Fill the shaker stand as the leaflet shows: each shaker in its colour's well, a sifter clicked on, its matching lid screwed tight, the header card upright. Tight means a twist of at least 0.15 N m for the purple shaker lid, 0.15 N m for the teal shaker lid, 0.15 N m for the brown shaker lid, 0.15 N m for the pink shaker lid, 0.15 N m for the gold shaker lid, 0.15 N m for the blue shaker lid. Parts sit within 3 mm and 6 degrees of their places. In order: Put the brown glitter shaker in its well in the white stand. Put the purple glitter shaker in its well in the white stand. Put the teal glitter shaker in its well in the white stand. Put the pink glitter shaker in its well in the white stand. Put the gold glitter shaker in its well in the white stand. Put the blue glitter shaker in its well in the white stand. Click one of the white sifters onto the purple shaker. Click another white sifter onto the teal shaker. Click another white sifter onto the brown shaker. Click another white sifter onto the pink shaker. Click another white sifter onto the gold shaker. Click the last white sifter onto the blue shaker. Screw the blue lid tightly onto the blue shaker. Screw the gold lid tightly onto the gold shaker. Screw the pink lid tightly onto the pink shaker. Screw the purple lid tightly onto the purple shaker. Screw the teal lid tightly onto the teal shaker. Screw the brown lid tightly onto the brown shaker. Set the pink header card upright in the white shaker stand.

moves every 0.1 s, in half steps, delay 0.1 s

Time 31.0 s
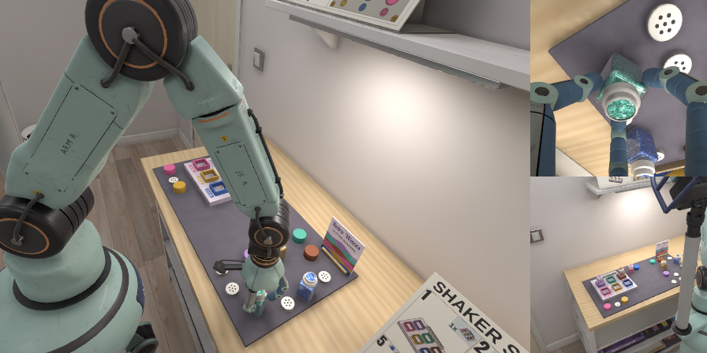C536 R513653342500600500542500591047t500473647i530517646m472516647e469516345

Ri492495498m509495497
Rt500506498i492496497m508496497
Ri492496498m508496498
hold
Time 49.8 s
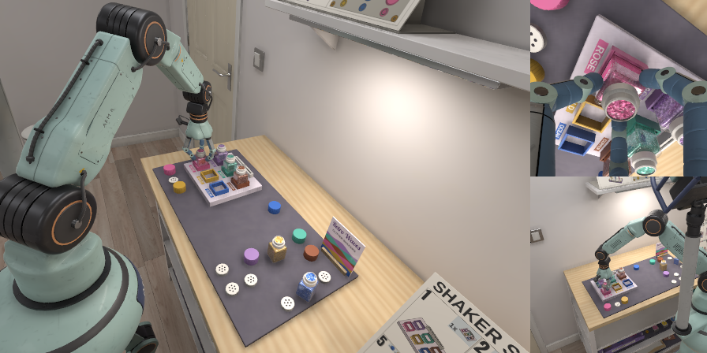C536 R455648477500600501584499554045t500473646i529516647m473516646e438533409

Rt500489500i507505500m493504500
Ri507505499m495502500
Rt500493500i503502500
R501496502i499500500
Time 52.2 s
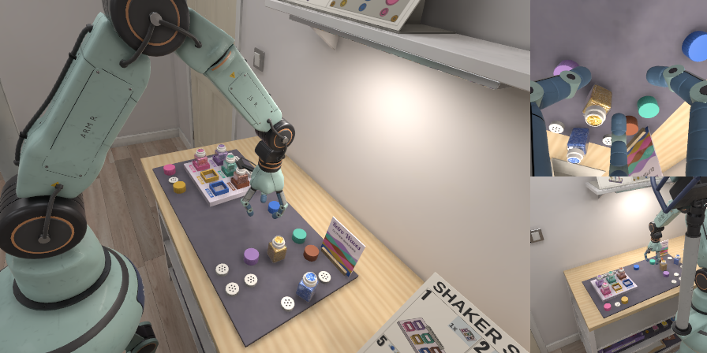C536 R516638398499600501588500548062t500461646i534520646m466520647e460515368

R554510420497502499500
R541518440
R522516469
R506506489
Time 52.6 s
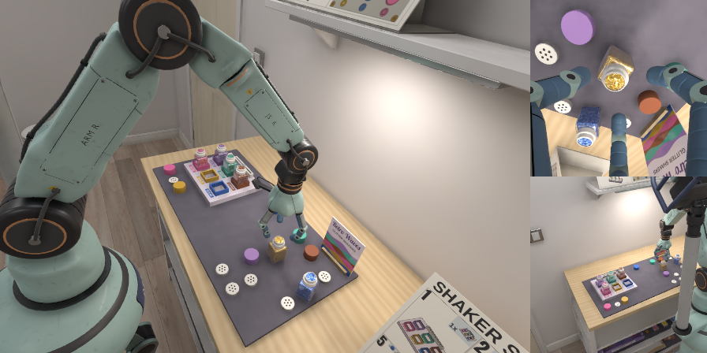C536 R527640383499600500588501548062t500461646i534520646m466520647e467518362

hold
hold
R499530503
R499558503
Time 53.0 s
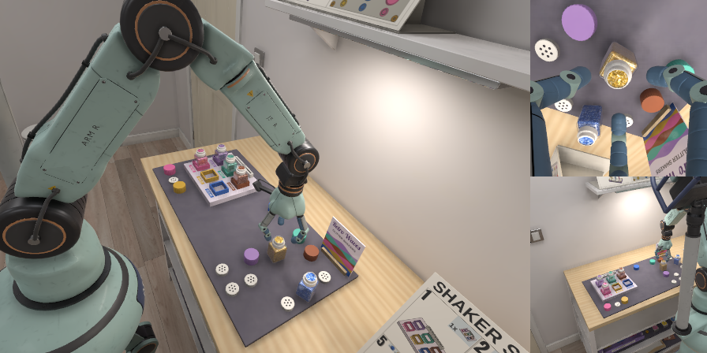C536 R527641382500600500588500548062t500461646i534520646m466520647e468518361

R498564501
R498552501
R498530501502500499500
hold
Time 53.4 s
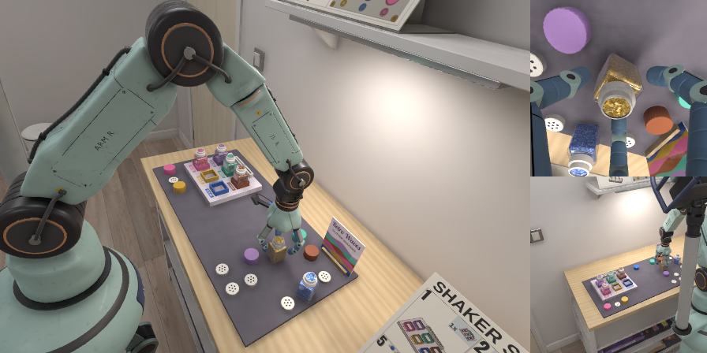C536 R527654382499600499588501548062t500461646i534520646m466520647e474524364

hold
Rt500504500i496497500m504497500
hold
Rt500504500i496497500m504497500
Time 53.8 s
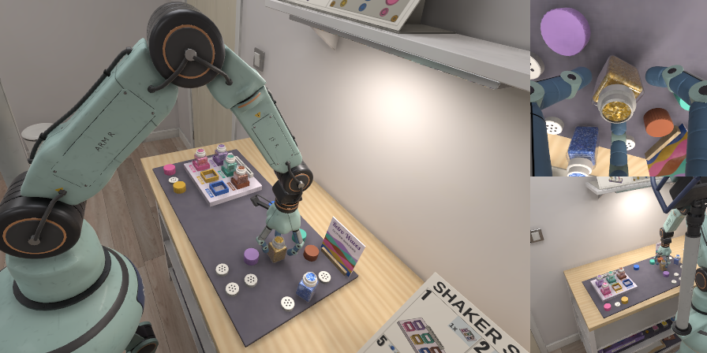C536 R527654382500600500588500548058t500463646i532519646m468519647e474524364

Rt500504500i496498500m504498500
Rt500504500i496498500m504498500
Rt500504500i496498500m501500500
Rt500504501i496498500
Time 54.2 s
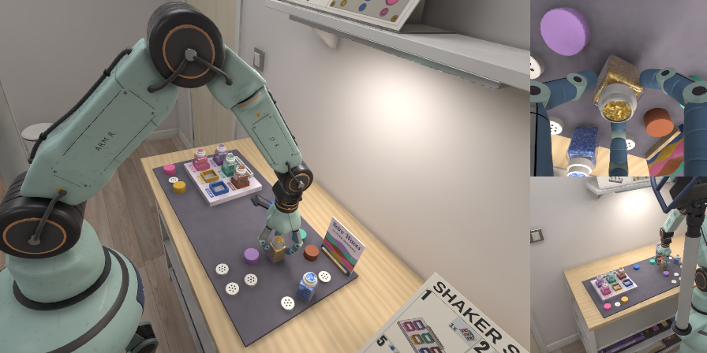C536 R527654382500600500588500548048t500468646i528516647m471516647e474524364

Rt500504501i501500500
Rt500504500i501501500
Rt500501499i498499499m502499499
Rt500504498i493496498m506496498
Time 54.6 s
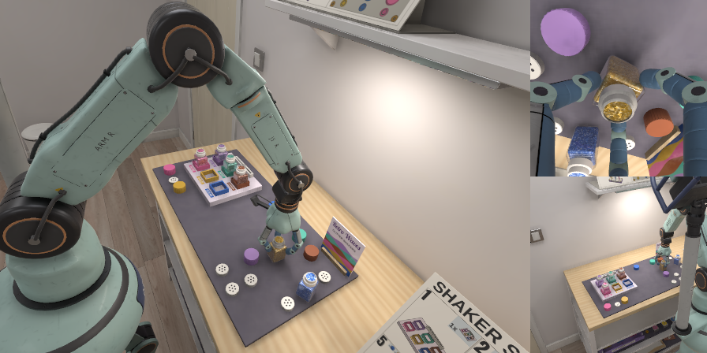C536 R527654382500600500588500548047t500472647i528516647m471517647e474524364

Rt500506498i489494497m510494497
Ri491495497
Rt500506498m508496498
hold
hold
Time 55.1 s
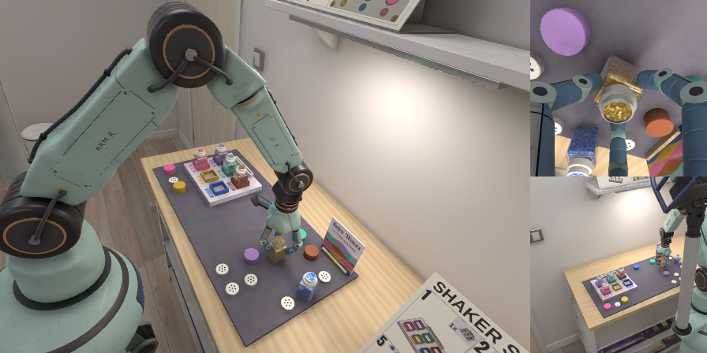C536 R527654382500600500588500548043t500473646i526514646m472515646e474524364

R489480515
R473462535
R454462562500498500500
R440472585
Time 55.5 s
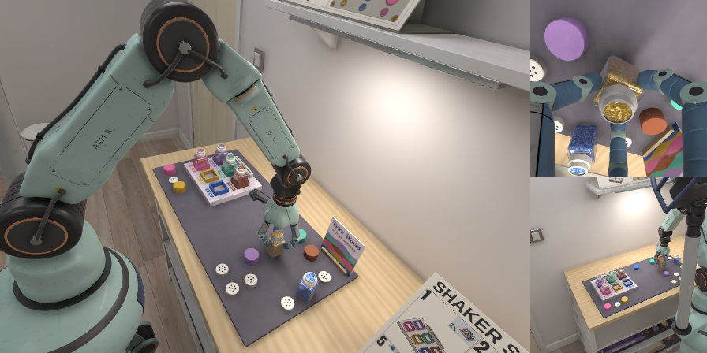C536 R524650386500600500588500548043t500473646i526515646m472515646e471522365

R433480594500498500500
R429486596500496500500
R428486594
R428486594501498502500
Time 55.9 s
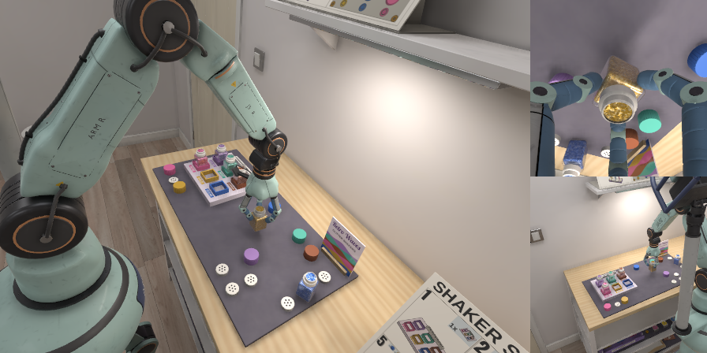C536 R510645405501600500587500549043t500473646i526515646m472515646e462518372

R430488593501496502500
R433490594
R429488591501498502500
R427484590503496501500
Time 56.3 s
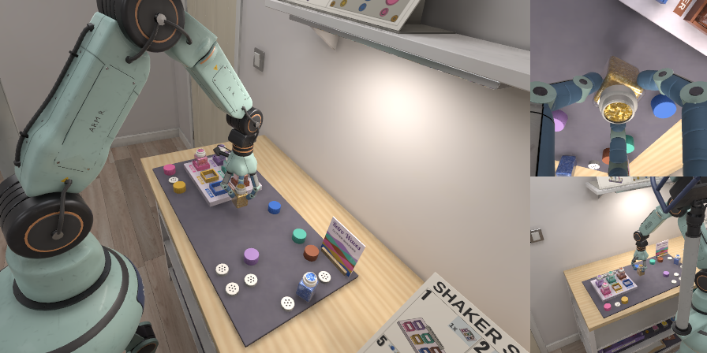C536 R494642426500600499586500551043t500473646i526514646m472515646e454518380

R428482588
R430482589501498502500
R431488591501498502500
R434496587
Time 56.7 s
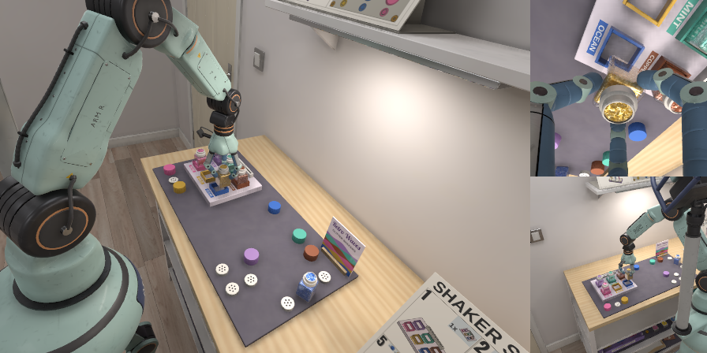C536 R479638445500600499585500553043t500473646i526514646m472515646e447519388

R447510571502498499500
R462520550
R480516525
R494506507501500502500
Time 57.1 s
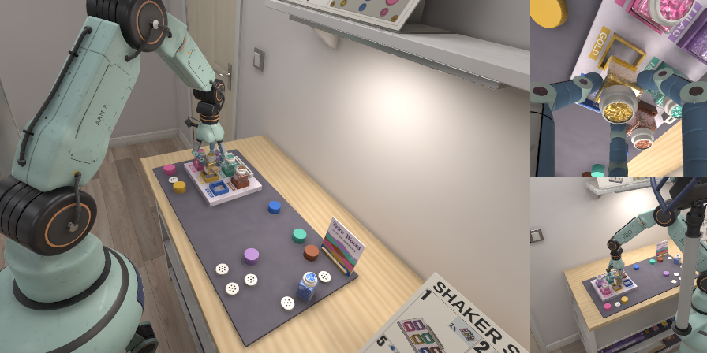C536 R467640461501600499584500554043t500473646i526514646m472515646e442523397

R502500499
hold
hold
hold
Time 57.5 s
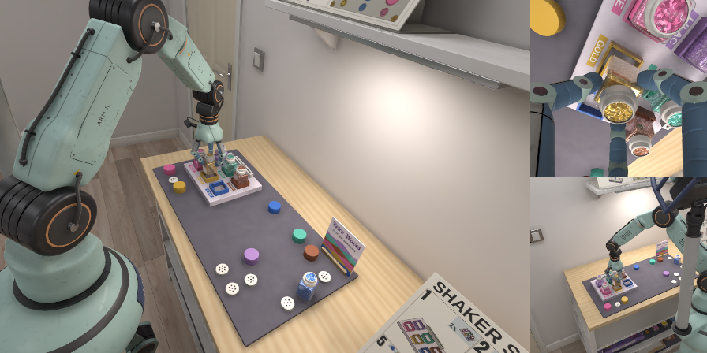C536 R466641462500600500584500554043t500473646i526514646m472515646e442524398

R499502498506500498500
R497506497516502496500
R496508495520502496500i492495498m509496498
R496508495514502497500
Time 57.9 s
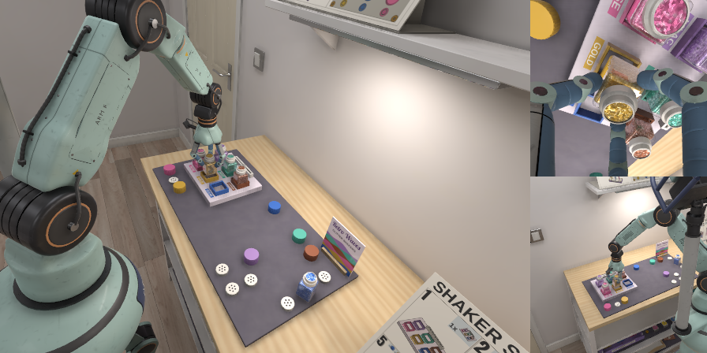C536 R466642461502600507585495553043t500473646i526514646m472515646e442523396

R497508497507500497500
R498506494
R498504490
R498506494498500501500
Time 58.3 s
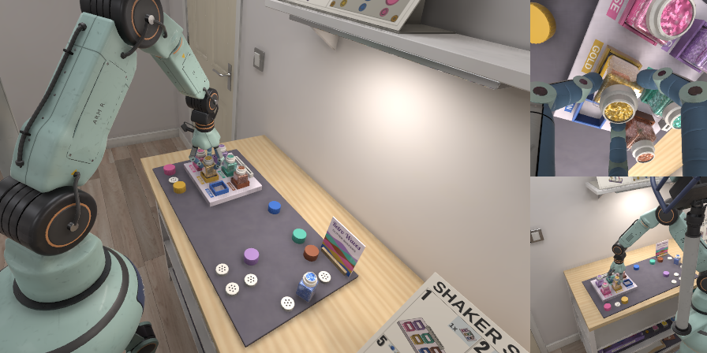C536 R465644460504599512585491553042t500473646i526514647m472515647e441521394

R498510501496500502500
R499512503494500502500
R500510504490500502500
R500508506488500503500
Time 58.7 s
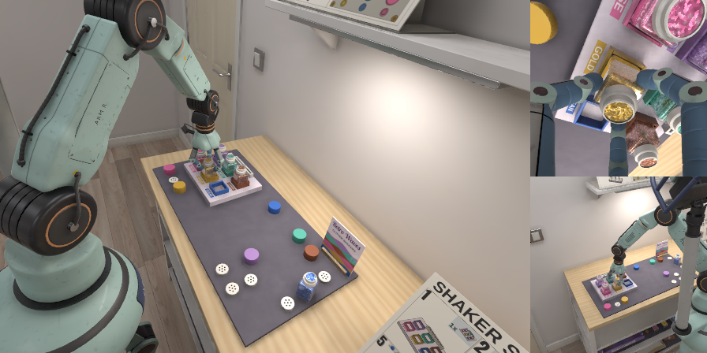C536 R465645460503600509585493553042t500474646i526514647m472515647e442522396

R500510506490500502500t500504499i491496497m509496497
R502510506492500501500
R502512504494500502500
R499508503496500502500
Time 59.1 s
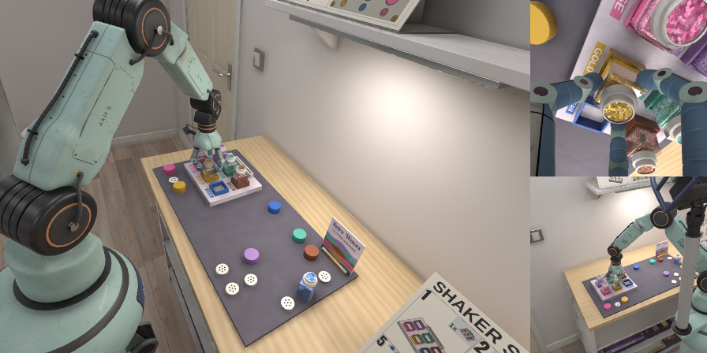C536 R465648461501600502585498553042t500474646i526514647m472515647e443526400

hold
R500502500
R500502500
hold
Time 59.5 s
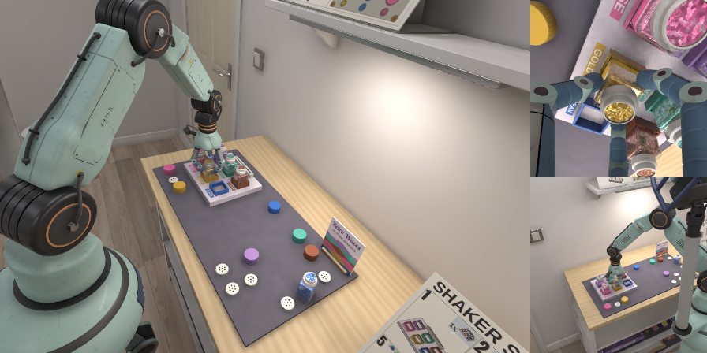C536 R465648462501600501585499553042t500474646i526514647m472515646e443527401

Rt500502500i495498499m505498499
Rt500499500i500500501m501500500
Rt500498500i502501500m498501500
Rt500496500i503502500m497502500
Rt500489500i508505499m492505500
hold
Rt500493500i504503500m498502500
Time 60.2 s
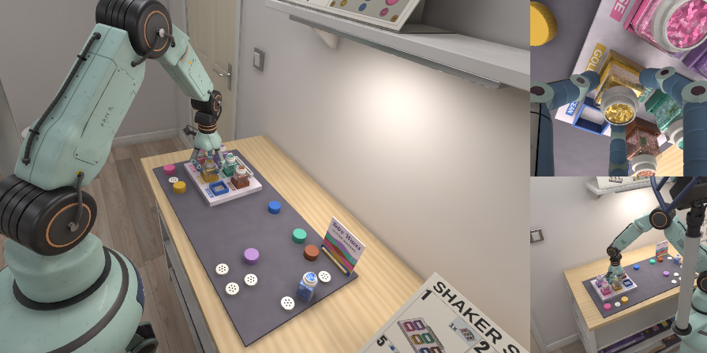C536 R465649462501600501585499553052t500468646i530516647m468518647e443527401

hold
R500484500
R502454499
R512438482
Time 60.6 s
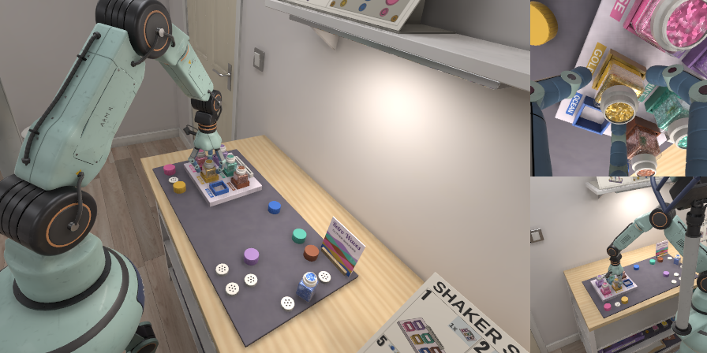C536 R465647462501600501585499553062t500462646i534519647m466520647e443526400

R533440454498496501500
R554460431498494501500
R567484415500492500500
R571500409500490500500
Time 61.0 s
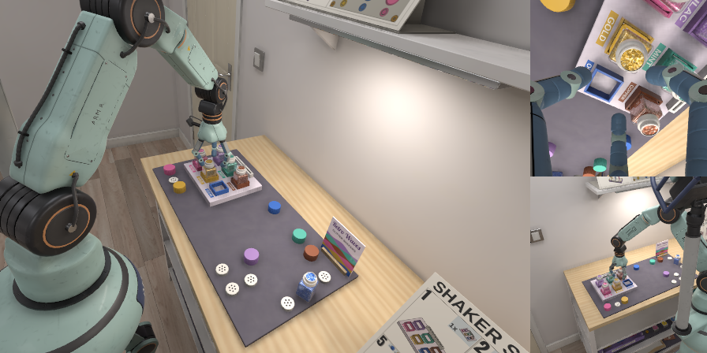C536 R472636453501600500583499555062t500462646i534519647m466520647e443519391

R569506405498490501500
R571508404497490499500
R574506405497488499500
R574504407497488499500
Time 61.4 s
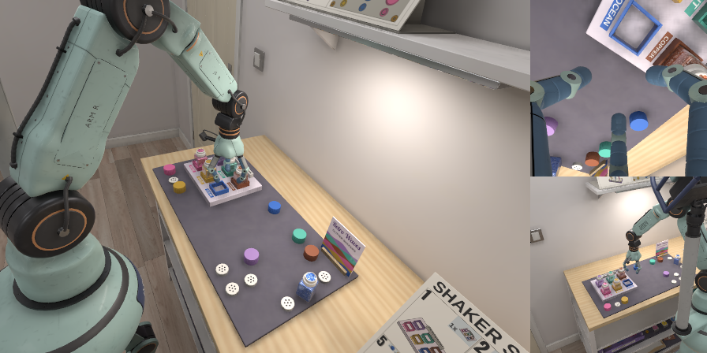C536 R487636432500600501579499561062t500462646i534519647m466520647e449515380

R573502408499488498500
R571502404500488500500
R569502403498488501500
R570504400497488499500
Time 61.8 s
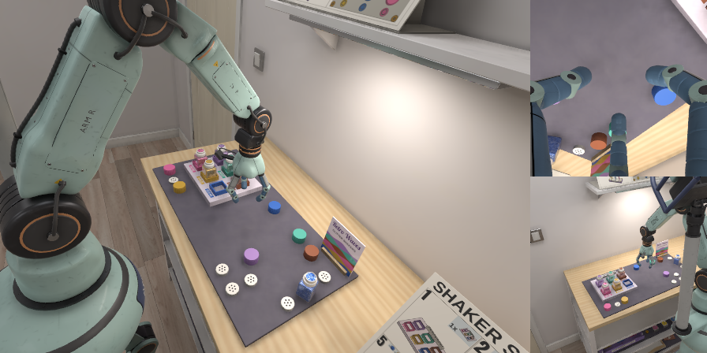C536 R503637412500600501573499568062t500462646i534519647m466520647e455514372

R570504402497488499500
R571506404497488499500
R575508403497488499500
R576508400499488498500
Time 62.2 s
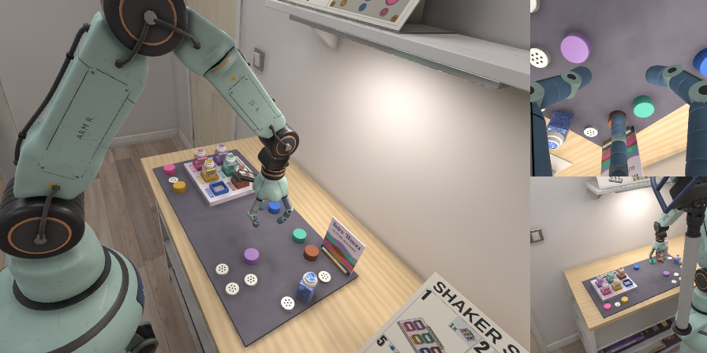C536 R518638391500600500566500575062t500462646i534519647m466520647e462515364

R574506401499490498500
R570504402497490499500
R567502404497492499500
R563500416497494499500
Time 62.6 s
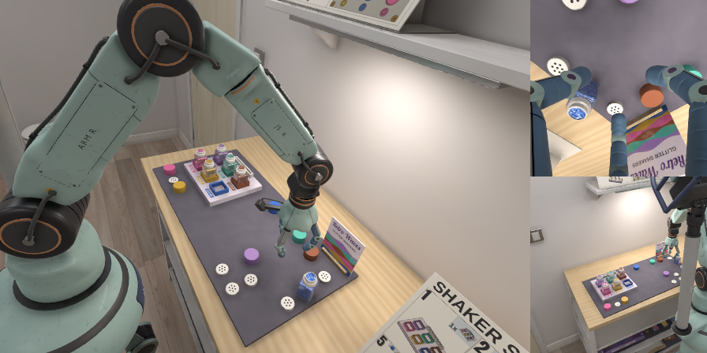C536 R534639369500600500560500580062t500462646i534519647m466520647e471519355

R555500432499494498500
R538500456
R518500480
hold
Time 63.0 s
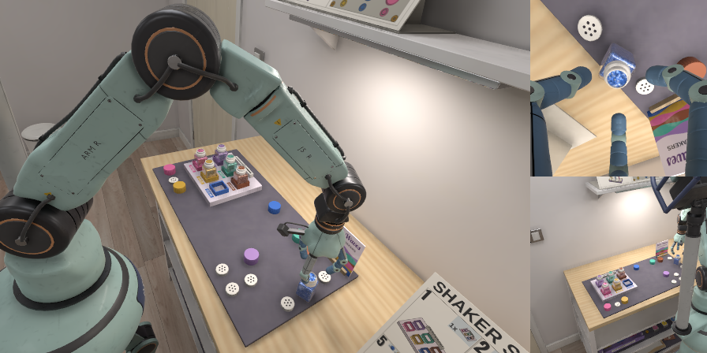C536 R546639354500600501557500582062t500462646i534519647m466520647e477523349

R501500502498500501500
hold
R500500500
R496516502
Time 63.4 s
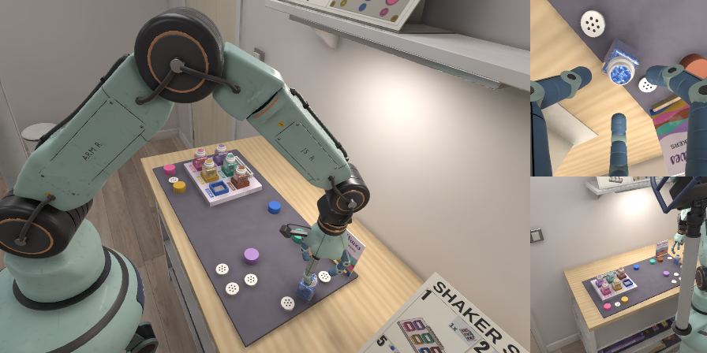C536 R547639354500600500557500582062t500462646i534519647m466520647e478524349

R490548506
R488568507
R493566505
R496548502501502497500
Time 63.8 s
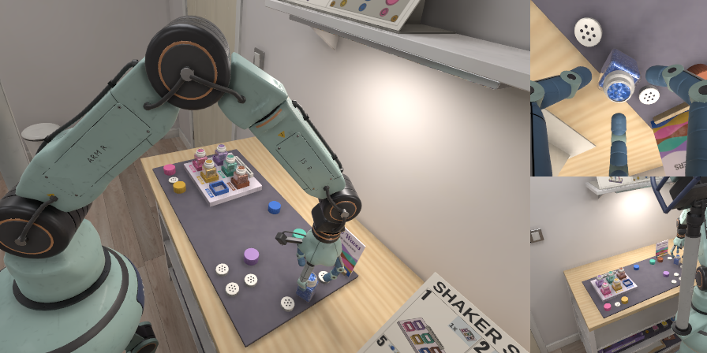C536 R545648354500600500556501583062t500462646i534519647m466520647e481527350

R498522501
R498504501500500500500
hold
hold
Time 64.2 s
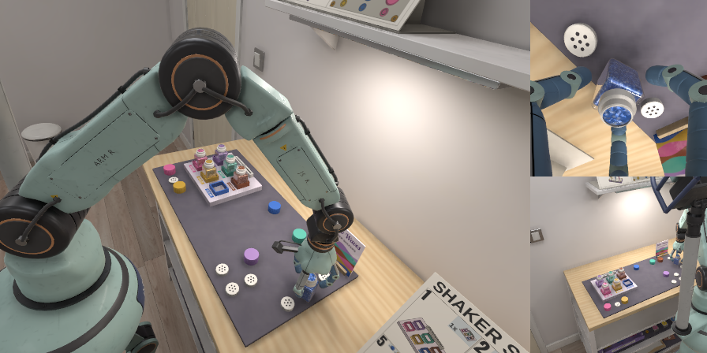C536 R544654355500600500557500582062t500462646i534519647m466520647e483529350

Rt500504500i495498500m505497500
hold
Rt500504500i495497500m501500500
Rt500504501i495497500m498501500
